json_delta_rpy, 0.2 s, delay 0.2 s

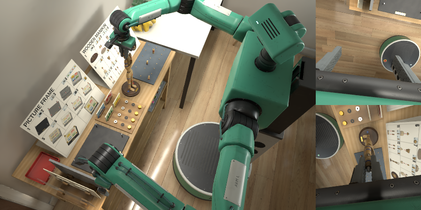R 657 6 338, 1 0 -100, 100 -6 1, 12. L 436 564 365, 0 0 -100, 0 -100 0, 110. Base. Camera 245 717 1252, 15 -48 -86, -93 -36 4

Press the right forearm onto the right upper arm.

{"right": {"position": {"x": -0.1, "y": -0.4, "z": -3.6}, "grip": 0.00}}
